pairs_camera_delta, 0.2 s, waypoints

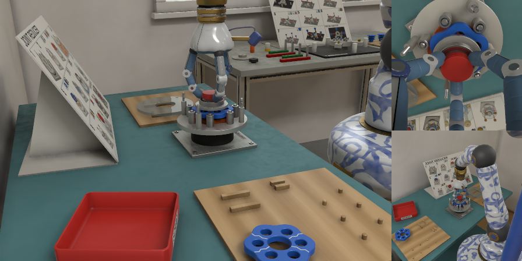R 35 -84 903, 2 93 36, -65 29 -71, 35, tips 0 -25 147, 22 12 146, -23 13 147. Base. Camera 361, -3 -93 -36

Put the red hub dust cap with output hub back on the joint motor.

position x=+0 y=+4 z=+2 rotation rx=+0.0 ry=+0.0 rz=+0.1 grip=-15 thumb thumb_x=+0 thumb_y=+13 thumb_z=-5 index index_x=-16 index_y=-8 index_z=-7 middle middle_x=+17 middle_y=-9 middle_z=-8
